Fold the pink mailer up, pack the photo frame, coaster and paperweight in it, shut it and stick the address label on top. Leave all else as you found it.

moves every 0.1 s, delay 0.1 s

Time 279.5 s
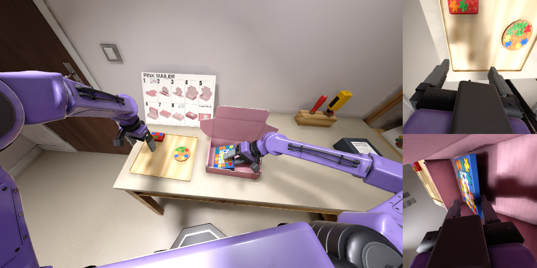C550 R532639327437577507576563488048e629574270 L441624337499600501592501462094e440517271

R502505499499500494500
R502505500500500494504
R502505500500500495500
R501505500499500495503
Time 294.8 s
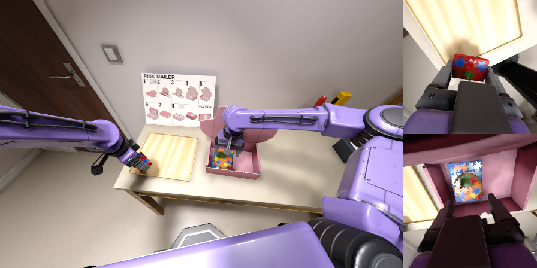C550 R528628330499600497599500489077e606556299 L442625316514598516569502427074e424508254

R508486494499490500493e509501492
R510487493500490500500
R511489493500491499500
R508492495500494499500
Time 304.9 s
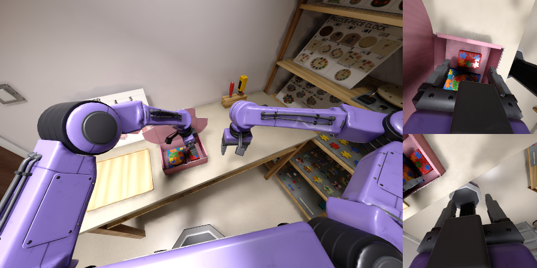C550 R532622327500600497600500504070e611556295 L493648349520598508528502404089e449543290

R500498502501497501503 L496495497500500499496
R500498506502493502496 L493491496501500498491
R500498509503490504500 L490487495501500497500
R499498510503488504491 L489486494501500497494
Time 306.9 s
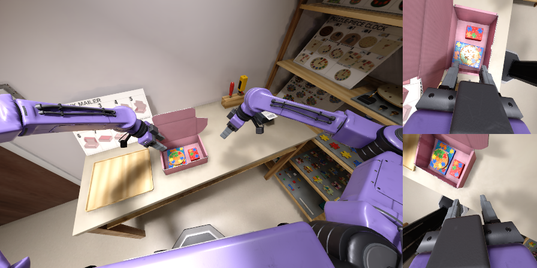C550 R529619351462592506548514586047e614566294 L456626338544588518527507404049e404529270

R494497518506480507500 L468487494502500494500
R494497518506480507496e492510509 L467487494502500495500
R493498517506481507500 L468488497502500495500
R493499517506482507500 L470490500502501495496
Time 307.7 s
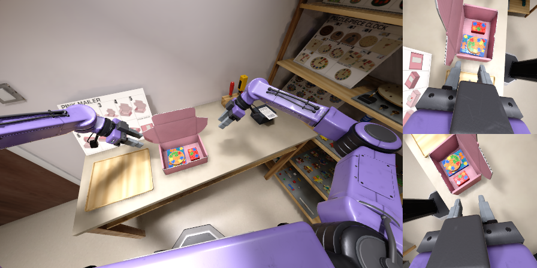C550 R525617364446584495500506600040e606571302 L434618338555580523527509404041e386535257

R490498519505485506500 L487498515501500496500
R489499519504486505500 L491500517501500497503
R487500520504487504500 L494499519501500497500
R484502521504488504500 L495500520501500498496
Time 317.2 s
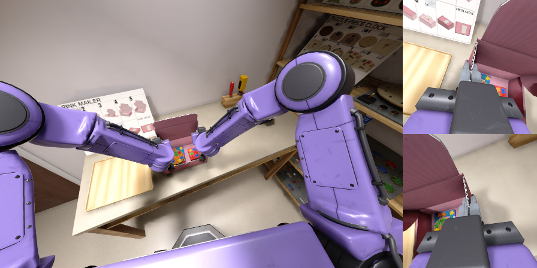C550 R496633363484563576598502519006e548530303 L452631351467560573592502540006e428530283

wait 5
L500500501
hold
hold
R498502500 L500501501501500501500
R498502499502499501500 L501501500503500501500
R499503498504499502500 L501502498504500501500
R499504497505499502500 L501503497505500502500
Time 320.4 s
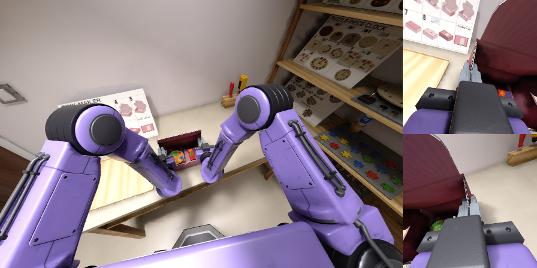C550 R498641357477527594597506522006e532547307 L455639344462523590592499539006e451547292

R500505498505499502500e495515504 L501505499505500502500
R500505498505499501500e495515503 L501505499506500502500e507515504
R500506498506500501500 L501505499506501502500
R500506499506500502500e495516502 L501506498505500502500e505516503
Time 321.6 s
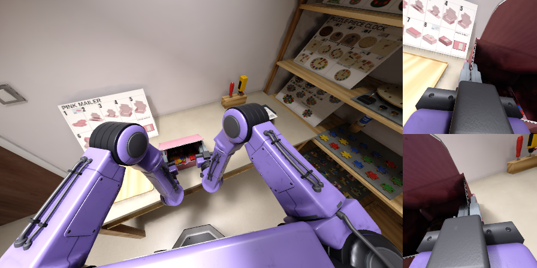C550 R498646355476509597597507524006e529559309 L455643342462505592592498538006e457560294

R501500500500499499527e506501503
R503500501
R504501500e510502505
R504500497e509502504
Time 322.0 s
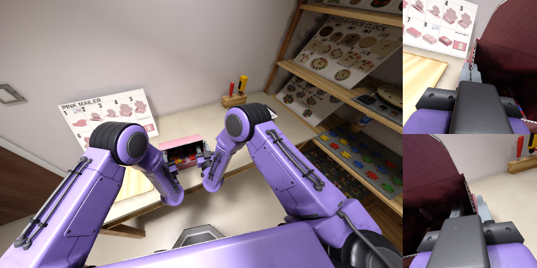C550 R499646355475510596597507524033e531560310 L456643342462505592592498538006e457560294

R506499485500499499500e510502505
R509497473500499499503e508500503
R512496468500498498500e503498501
R512495471499497497500e503495500
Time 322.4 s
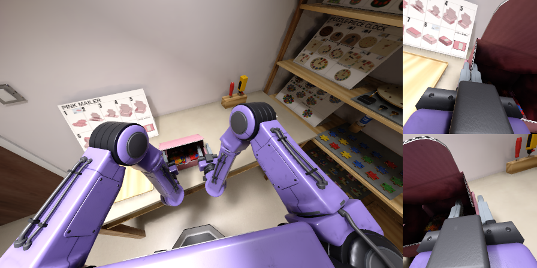C550 R502645347474510596597505526036e534559311 L456643342462505592593498538006e457559294

R511494481497495494500
R511494490494493491504
R512492498492492489500
R514489502490491488500
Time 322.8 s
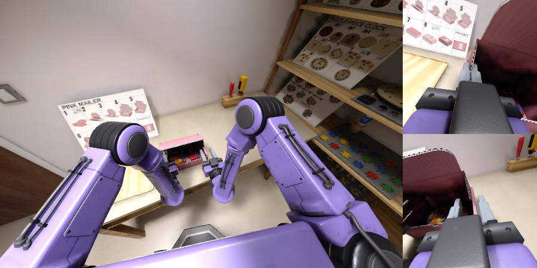C550 R506643342468519593594498533040e539552312 L456643342462505592593498538006e457559294

R514487504489490488500
R514486506489490487504
R511485506489490487500
R510484506489490486500
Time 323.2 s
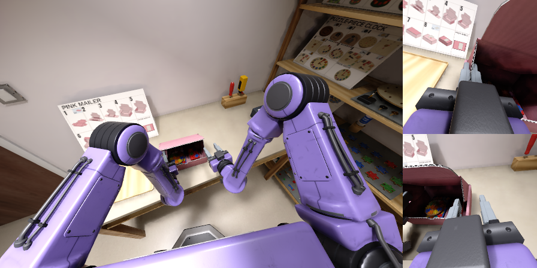C550 R511638343462537584588488546044e553537308 L456643342462505592593498538006e457559294

R508482505489489486500
R506482504490489485505
R504480504491489484500
R502479504492490483503e508465462
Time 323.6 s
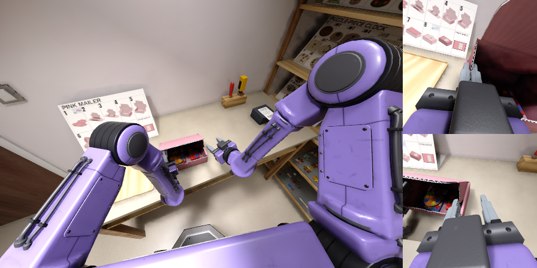C550 R514631345459555573578479559049e561521296 L455643342462505592593498538006e457559294

R501478505492490482500
R500478505492489482503
R499477506492489482500
R499477506492489482500
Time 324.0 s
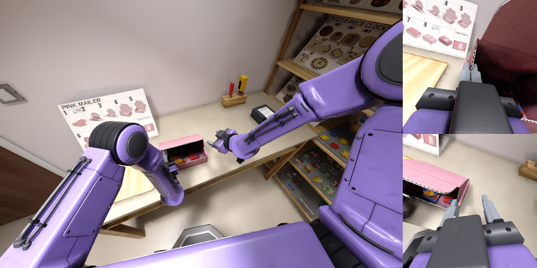C550 R515622346464570562563469571055e561511283 L456643342462505592593498538006e457559294

R498478507492489482500
R497481507492489482505
R495485506492489483500
R494488505492488483503
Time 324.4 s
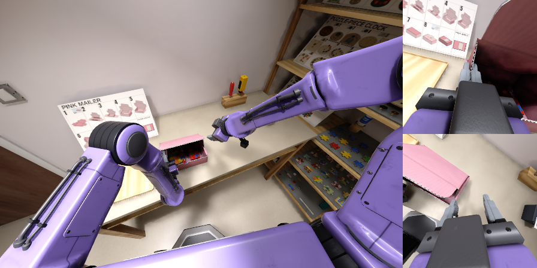C550 R514615349474583550545465582060e557506274 L456643342462505592593498538006e457559294

R490491503491487485500
R487492501491485487500
R482493499491485489500
R479492497491485490504
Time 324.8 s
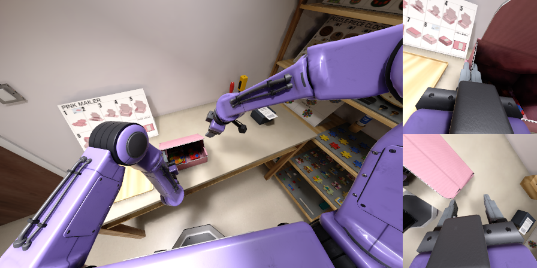C550 R510611349481591536523468592063e555507276 L456643342462505592593498538006e457559294

R475493495491485490500
R473493494491485490500
R471495494492486490500
R470497494492487490504
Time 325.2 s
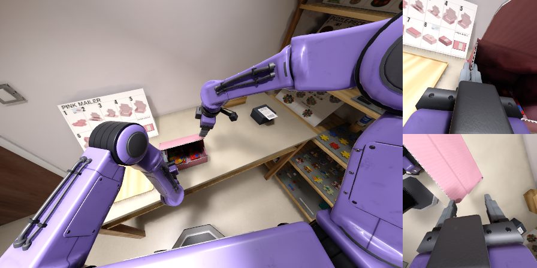C550 R501608348488597522502478597067e551510281 L456643341462505592593498538006e457559294

R471498495492487490500
R473499495493487491500
R474501496493489493500
R473504497494491495500
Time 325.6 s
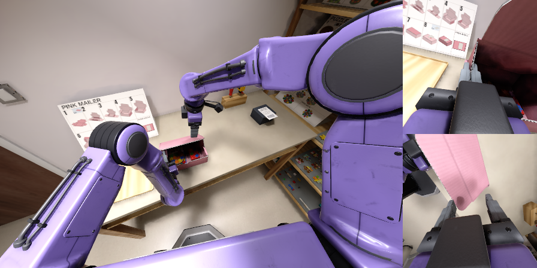C550 R491607346497599512484488598071e544515286 L456643341462505592593498538006e457559294

R472508498495493496500
R472511498496493497500
R473514498496494498500
R475515499496494498500
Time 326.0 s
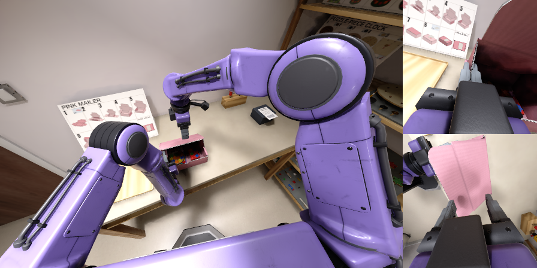C550 R481611345501600505474495597071e536522291 L456643341462505593593498538006e457559294

R477516499496495498500
R479515499497496498500e488523514
R486510499498497499500
hold
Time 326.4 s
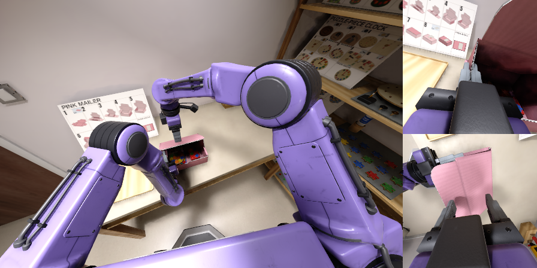C550 R473616345504600501469500595071e531530296 L456643341462505593593498538006e457559294

hold
hold
R500500501
hold
R501502499
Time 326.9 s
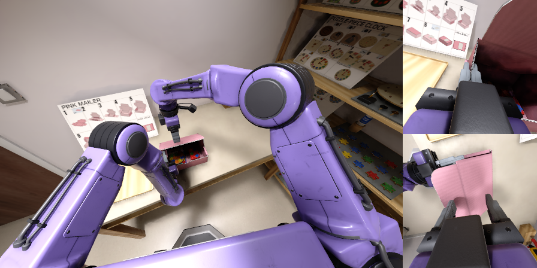C550 R473616345503600501468500595071e531531296 L456643342462505592593498538006e457559294

R501504497
R502505496
R501505496
R502505496
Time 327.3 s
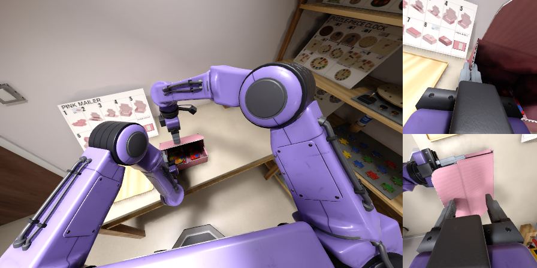C550 R474617344503600501468500595071e531530296 L456643342462505592593498538006e457559294

R501505496
R501506496
R501507496
R501507496
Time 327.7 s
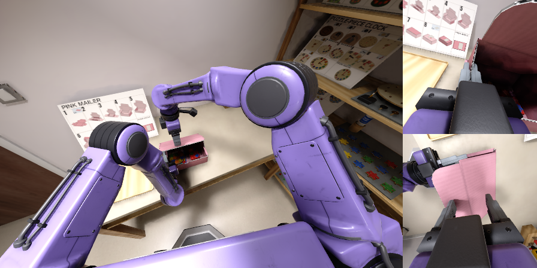C550 R474619342503600501468500595071e531530296 L456643341462505592593498538006e457559294

R501507496
R501508496
R501508496
R501508496
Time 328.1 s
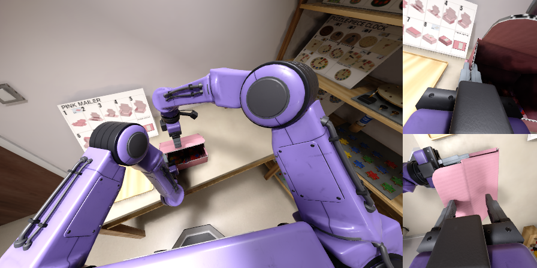C550 R474621341503600500468501595071e531529295 L456643341462505593593498538006e457559294

R500508496
R500508496
R500508496
R500508497
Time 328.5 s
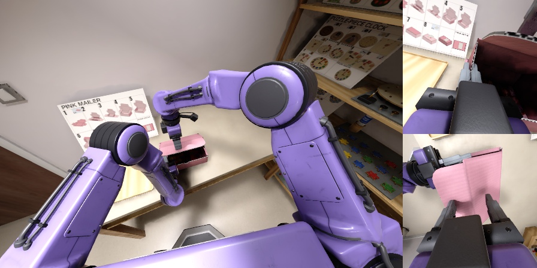C550 R475623340503600500468501595071e531530295 L456643341462505593593498538007e457559294

R500508497
R500509498e502503504
R500509498
R500509499e504505507
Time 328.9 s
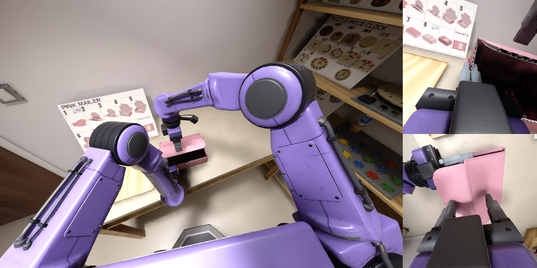C550 R475626339504600500468501595071e531530296 L456643341462505593593498538006e457559294

R499508500
R499508500
R499509500
R499510500
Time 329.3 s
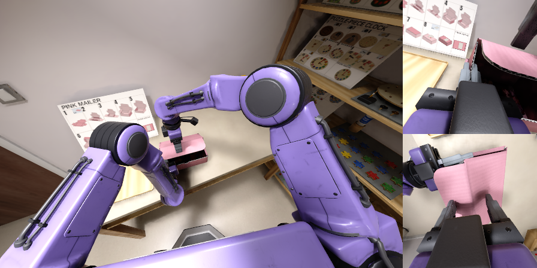C550 R475628339503600500468501595071e531532298 L456643341462505592593498538006e457559294

R499510501
R499509501
R499509502
R498509502
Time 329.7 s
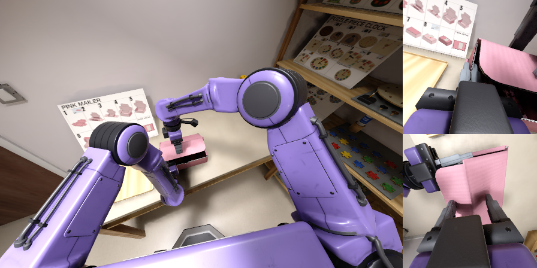C550 R475630340504600500468501595071e531534299 L456643342462505592593498538006e457559294

R498509503
R498508503
R499508503
R499507502
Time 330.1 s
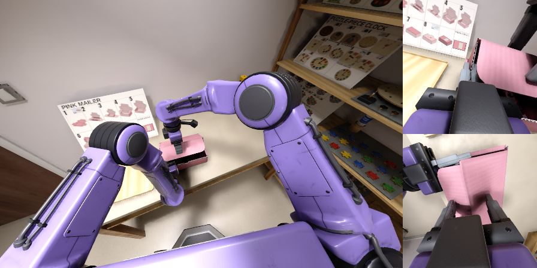C550 R474633341504600500468501595071e530536299 L456643342462506592593498538006e457559294

hold
hold
hold
L498500500500500500528
L497500499e493501502
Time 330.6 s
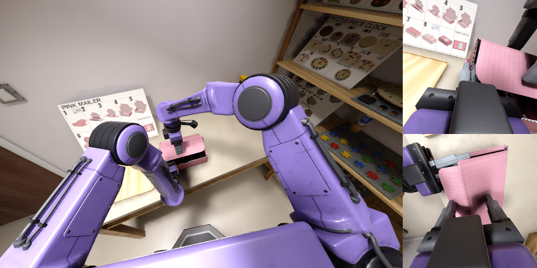C550 R474634341503600500468501595071e530536300 L456643342462506592593498538006e456559294

L497500498
L500501494e492502502
L505501485500501501500e496504501
L510500474499501502500e499505501
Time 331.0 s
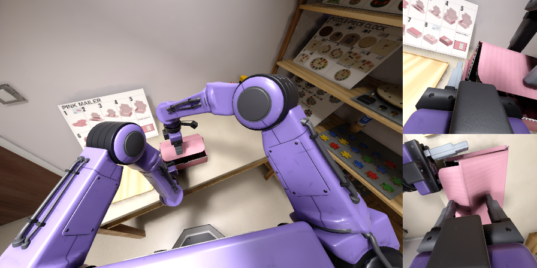C550 R474634341503600500468501595071e530536300 L455643340462506592593498538034e454560295

L510499468499502502500e500505501
L504499467498503502500e497504502
L488500473495507503500e483499503
L472499480492510504495e471490502
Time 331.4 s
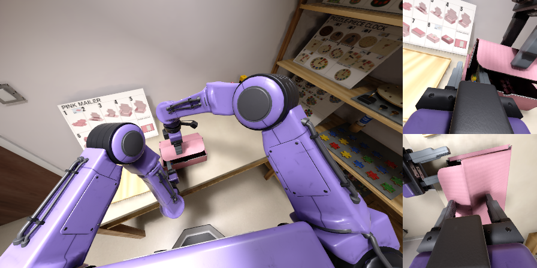C550 R474634341503600500468501595071e529536300 L458643329465507594594501535034e452561296

L466499491489512505500
L469499500488512505500
L476499508486511506497
L480499511485510507495
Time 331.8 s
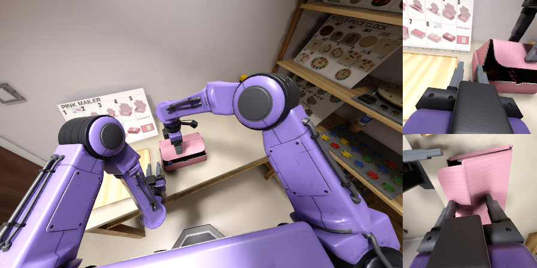C550 R474633341503600500468501595072e530536300 L447642325479518596597511520026e438552294

L483498512484509508500
L484498512483509508497
L485498512482509508500
L486498512482509508497
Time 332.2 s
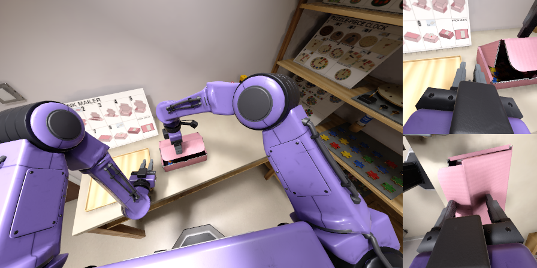C550 R474633341503600501468501595071e530536300 L441642330487536592597523504021e424540288

L487498511482509508500
L488498509482509509497
L489498508482510509500
L492497506482510509500
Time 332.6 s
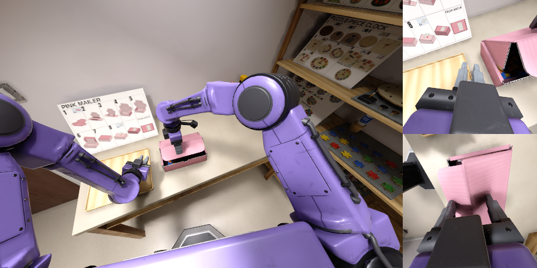C550 R474633341503600501468501595072e530536300 L436642333492554584593533487015e419529279

L493497505483511508500
L495497503483512507496
L496497502484513507500
L496497502485513507500
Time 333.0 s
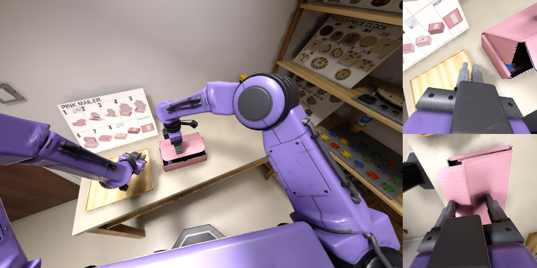C550 R474633341503600501468501595072e530536300 L433641334497570571586537466011e420521273

L497497502485513507500
L498497502486513506497
L498496502486513506506
L497496501486513506500
